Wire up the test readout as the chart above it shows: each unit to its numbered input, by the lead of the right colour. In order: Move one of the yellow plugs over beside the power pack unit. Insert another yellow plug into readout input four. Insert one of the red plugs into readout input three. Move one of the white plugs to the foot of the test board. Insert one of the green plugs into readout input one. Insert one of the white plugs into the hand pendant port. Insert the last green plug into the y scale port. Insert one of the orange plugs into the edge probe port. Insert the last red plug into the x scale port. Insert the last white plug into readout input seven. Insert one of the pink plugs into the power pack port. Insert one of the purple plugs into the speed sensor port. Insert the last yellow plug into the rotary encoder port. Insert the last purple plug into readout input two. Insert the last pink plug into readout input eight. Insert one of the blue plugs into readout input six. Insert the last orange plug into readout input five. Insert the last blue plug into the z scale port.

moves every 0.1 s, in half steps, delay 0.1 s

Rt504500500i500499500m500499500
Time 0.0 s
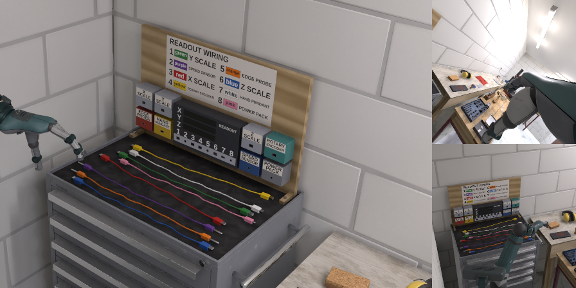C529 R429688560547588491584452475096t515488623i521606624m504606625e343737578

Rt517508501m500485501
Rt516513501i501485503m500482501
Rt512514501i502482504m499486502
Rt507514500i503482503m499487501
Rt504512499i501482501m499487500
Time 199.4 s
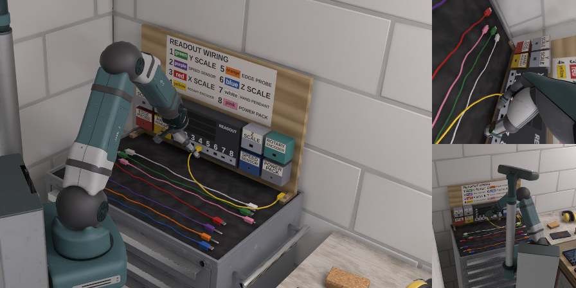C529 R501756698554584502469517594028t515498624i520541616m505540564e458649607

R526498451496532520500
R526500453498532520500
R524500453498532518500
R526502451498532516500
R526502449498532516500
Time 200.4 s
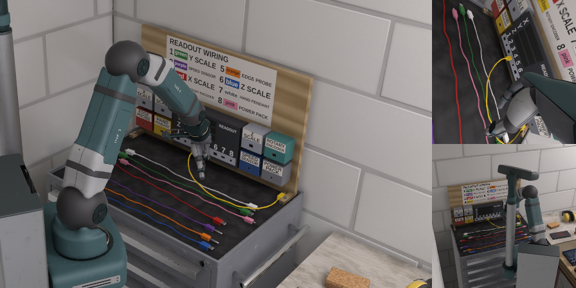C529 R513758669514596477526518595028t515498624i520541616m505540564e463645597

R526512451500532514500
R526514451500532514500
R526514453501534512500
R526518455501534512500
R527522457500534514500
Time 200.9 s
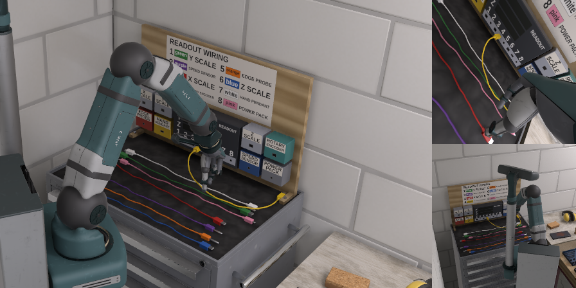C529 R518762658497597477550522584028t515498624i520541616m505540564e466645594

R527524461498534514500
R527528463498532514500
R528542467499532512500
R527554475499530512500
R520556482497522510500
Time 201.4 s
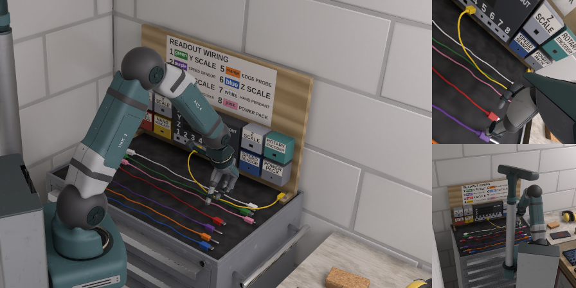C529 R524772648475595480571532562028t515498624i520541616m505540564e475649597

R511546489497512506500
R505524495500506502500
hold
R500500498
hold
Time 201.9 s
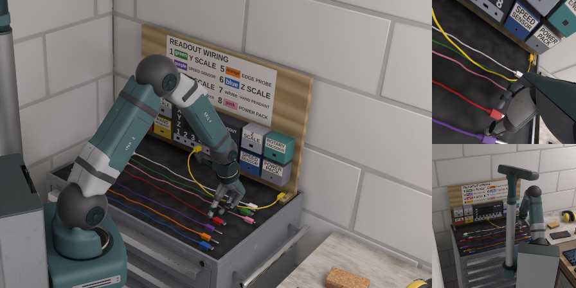C529 R526778647471594481574535558028t515498624i520541616m505540564e479652599

hold
hold
R500500500
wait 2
R500504500
R500508498
R502510498
R500510500
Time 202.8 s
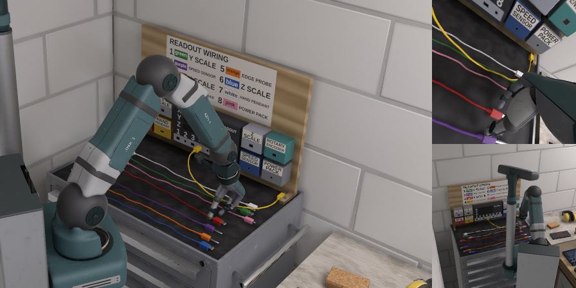C529 R526780647471594481574535558028t515498624i520541616m505540564e479653600

R500508500
R500508500
R500508500
R500508500
R498506498
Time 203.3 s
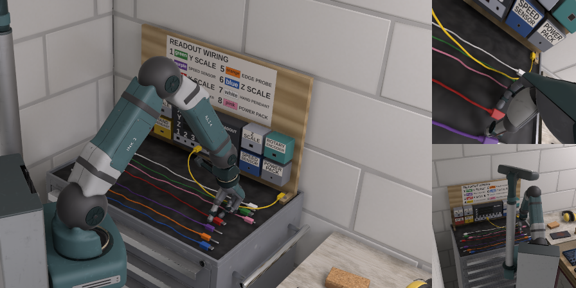C529 R526782647471594481574534558028t515498624i520541616m505540564e480654601

R498504498
hold
hold
hold
Rt500518501
Rt497516501
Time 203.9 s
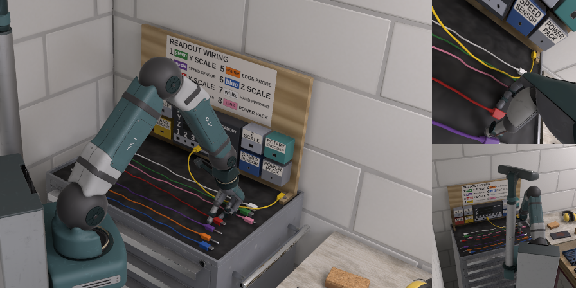C529 R526783647471594481574534558027t515498624i520541616m505540564e480654601

Rt498516500
Rt500514500
Rt501513500
Rt502513499
Rt502515498i500498499
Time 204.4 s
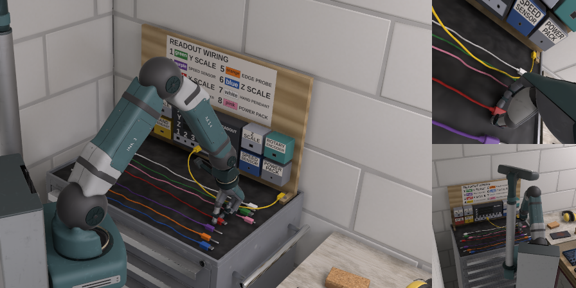C529 R525783647471594481574534558009t513518626i520543616m505540564e480654601

Ri500496498
Ri500495498
hold
hold
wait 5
R500486502
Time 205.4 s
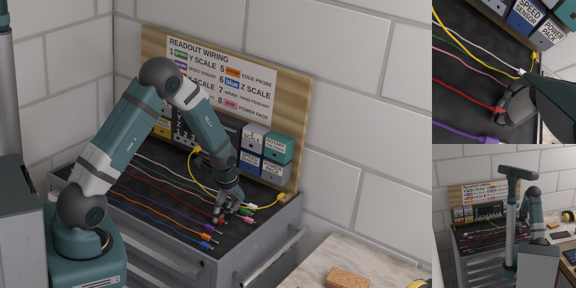C529 R526782647471594481574534558007t513519625i520543617m505540564e480654601

R499468506500498500500
R494452515500488496500
R491446525501480494500
R488456531499472490500
R486470533499468488500
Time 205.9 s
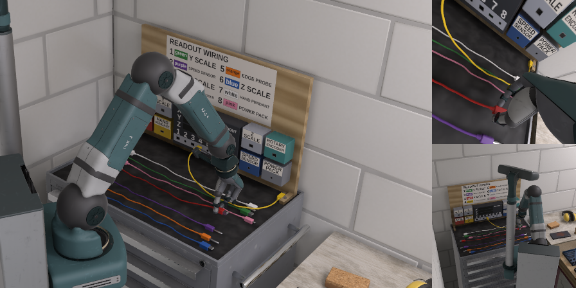C529 R524771651479595477567531568007t512521625i520545618m505540564e474650598

R486478531499466488500
R486482533500466486500
R484484532502468486500
R482486530502468486500
R482488532502466484500
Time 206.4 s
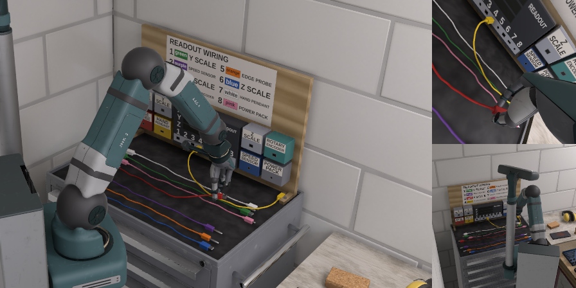C529 R522767659497597474548524584007t512521625i520545618m505540564e469648598

R480488534502466484500
R479486538502468484500
R475486539502468484500
R471488541502468486500
R468488544502468484500
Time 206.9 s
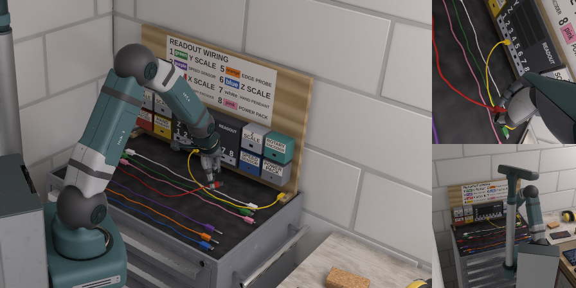C529 R516763669522595479520517596007t512521625i520545618m505540564e465647600

R466488548502466484500
R462490550502466484500
R459490551502468484500
R459492553504468484500
R457494555504468484500
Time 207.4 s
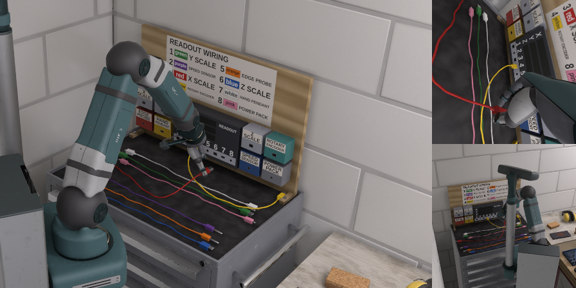C529 R508760682539591489495514599007t512521625i520545618m505540564e461647603

R454496559504468484500
R452498561506468483500
R450502560506470483500
R448508560506470485500
R448514560506472485500
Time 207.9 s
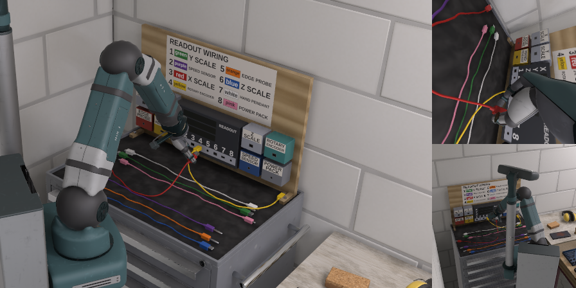C529 R495760700555583508466513593006t512521625i520545618m505540564e457650610

R450522560508474485500
R454528561508476487500
R470536561505482489500
R491542559505488491500
R509550556505494495500
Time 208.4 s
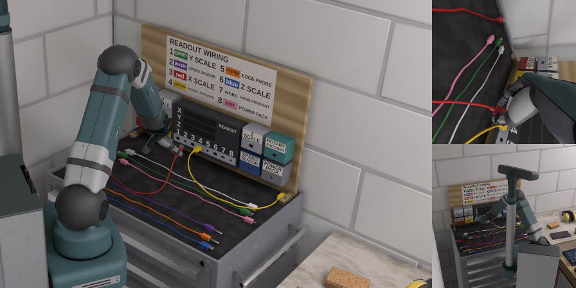C529 R487768717562575524450514586006t512521625i520545618m505540564e455659622

R520552549
R521544539502500498500
R517530526
R508514513
R504504502
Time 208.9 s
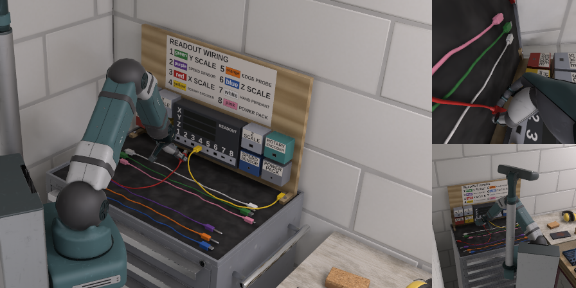C529 R492778726563574525450514586006t512521625i520545618m505540564e459670631

hold
hold
hold
hold
hold
R500508498506502499500
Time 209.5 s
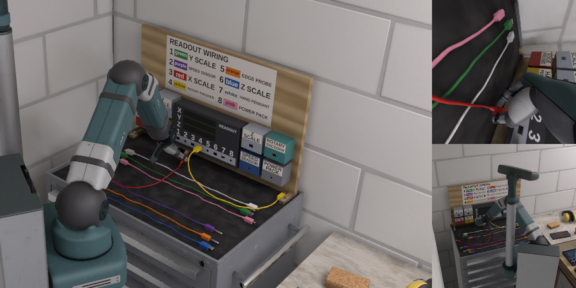C529 R492778726563574525450514586006t512521625i520545618m505540564e459670631

R502514496510502499500
R503518494512502498500
R501518492512502498500
hold
R500504498
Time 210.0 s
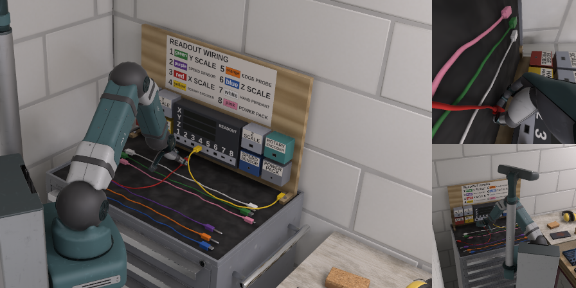C529 R492781725564570531452506587005t512522625i520544618m505540564e459671632

hold
hold
hold
R499494496498500500500
R497482492494500501500
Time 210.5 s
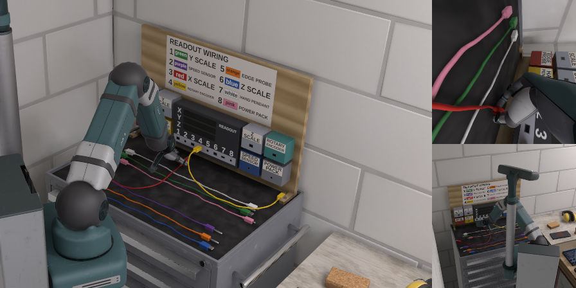C529 R492781725564570530452507587005t512522625i520545618m505540564e459671631

R497468492487500504500
R499458494483502506500
R502452498485504508500
R506452499485508510500
R508462501489508511500
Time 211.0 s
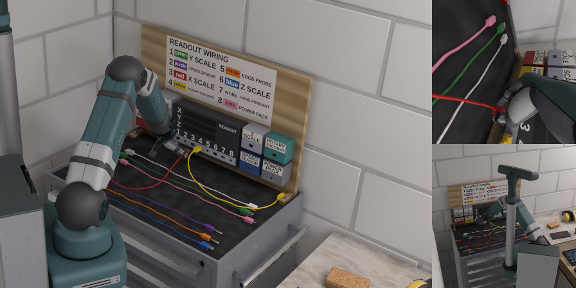C529 R492769723560578518454515587005t512522625i520545618m505540564e458664626

R506472501491506507500
R502486500496504503500
R502494500
hold
R500500500500500500500
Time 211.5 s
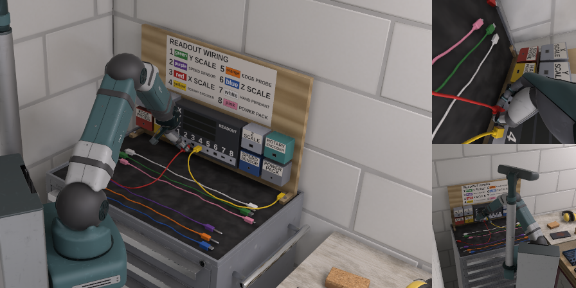C529 R493767723558580514455516588005t512522625i520545618m505540564e458663625

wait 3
Rt504510499i500495497
Ri500493496
Rt505509499
hold
Rt505510498
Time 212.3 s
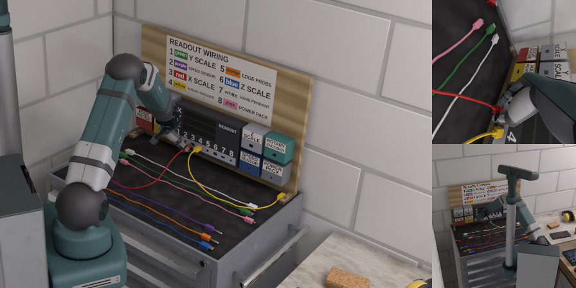C529 R493767723558580514455516588005t514522625i519545618m505540564e458663625

Rt503510498
hold
hold
hold
Rt499501499i501494496
Ri501493495
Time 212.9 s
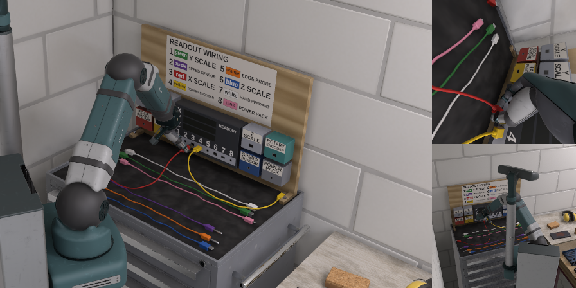C529 R493767723558580514455516588006t515522625i519545618m505540564e458663625

Rt499501500
Rt501505500i500493495
Rt502508500
Rt503509500i500493495
hold
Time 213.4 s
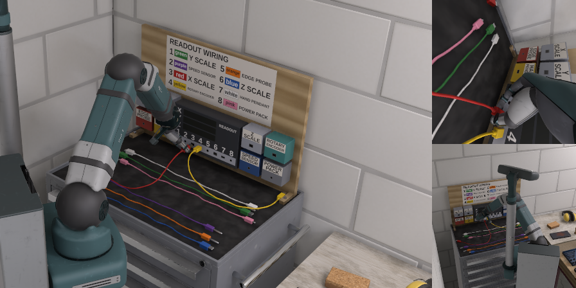C529 R493767723558580514455516588007t514518626i520541616m505540564e458663625

hold
hold
hold
hold
R500498502492500503500t501509497i500497497
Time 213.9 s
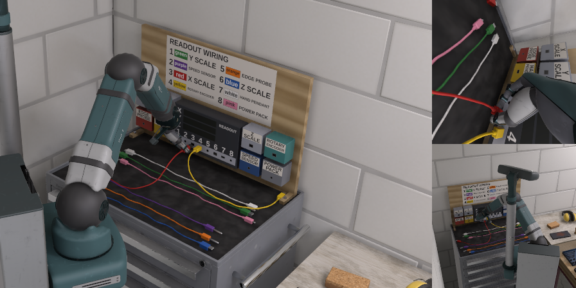C529 R493767723558580514455516588007t515518626i520541615m505540564e458663625

R498498504485500504500t501511497i500495496
R498500502490500503500t501513496i499494494
R500500500t501515496i500491493
Rt502517497i498489492
Rt503518497
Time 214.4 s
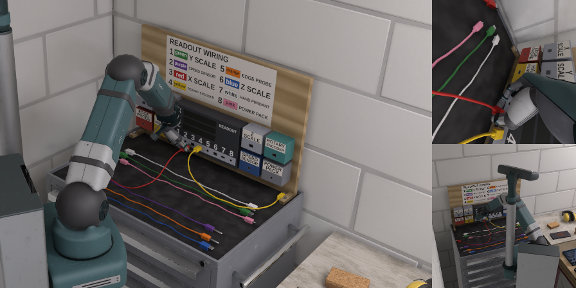C529 R492766723556582509455521587006t513520624i520542614m505540564e458664626

Rt502505500i500497499
Rt504507501i499495498
Rt506509501i498493497
Rt507512500i496491495
Rt506512500i498489493
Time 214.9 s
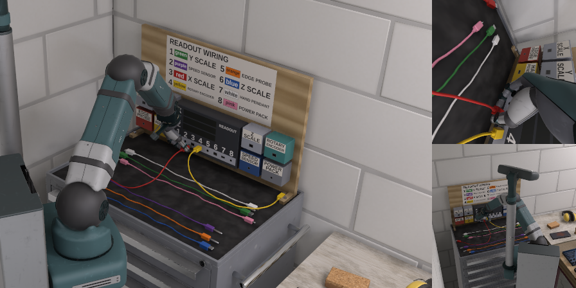C529 R492767723556582509455521587007t515519626i521542616m505540564e458664626

Rt504513499i498488491
hold
hold
hold
hold
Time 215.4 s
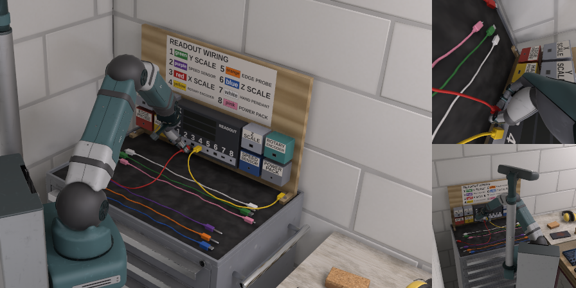C529 R492767723556582509455521587007t517518627i520541616m505540564e458664626

hold
R500500500498496498500
R502502502499492494500
R502504502499490492500
R502504502497490492500
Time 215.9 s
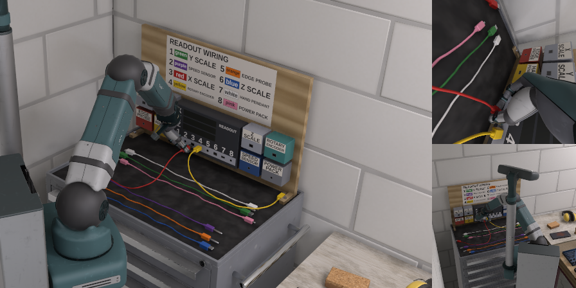C529 R493767724558581511452523585007t517518627i520541615m505540564e458665627

R502502502497490494500
R502500502499490494500
R504500502499494496500
R504500502
R503500504
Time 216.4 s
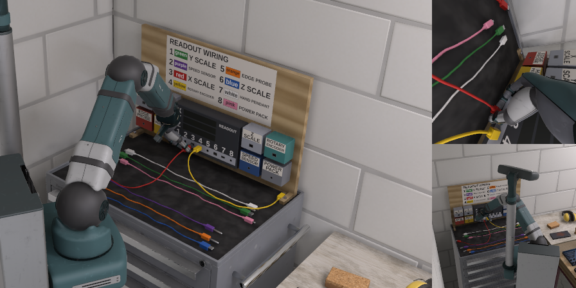C529 R493767725561578513447528580007t517518627i520541615m505540564e458666627

R503498504
R504498502
R504496500
R504496500
R504496500
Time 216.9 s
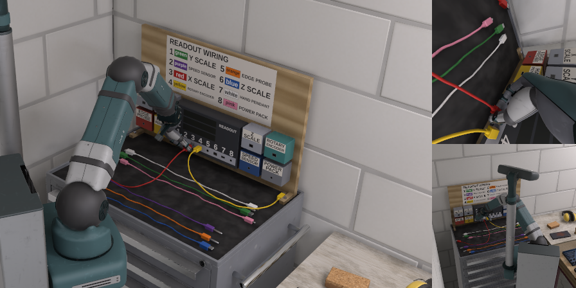C529 R494767725561578513447528580007t517518627i520541615m505540564e459666628

R506496501
R508496503
Rt497507497i500499498
R507498505t494507495i500498497
R507498505500500500500t493507495i500497496
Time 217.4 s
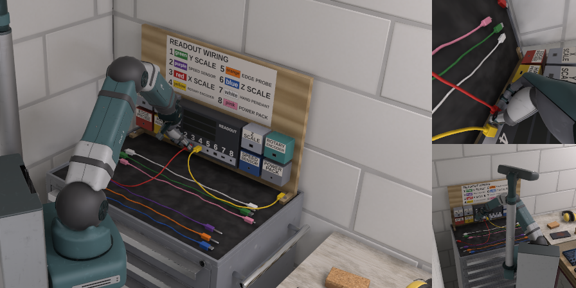C529 R495766726562578513448528580007t515518625i520541614m505540564e459666628

R505500505t494512494i500496496
Rt496517496i500494497
R504498502t499520497i500493498
R504498502
hold
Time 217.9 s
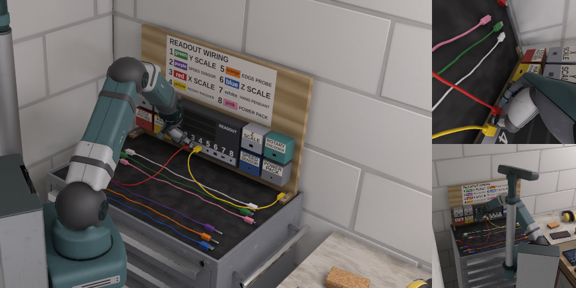C529 R495766726562578513448528581007t513519623i520541615m505540564e459666628

hold
hold
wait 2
R503504504
hold
R503504504
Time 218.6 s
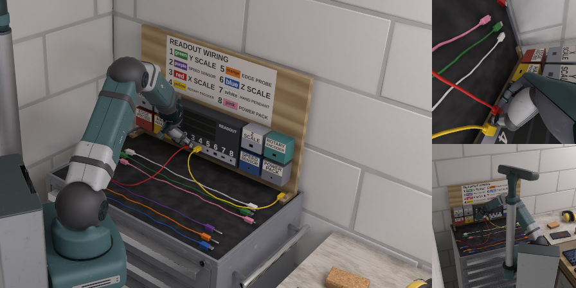C529 R495766726562578513448528581007t513519624i520541615m505540564e459667628

R503504504
R505506505
hold
R507504507
R507502509
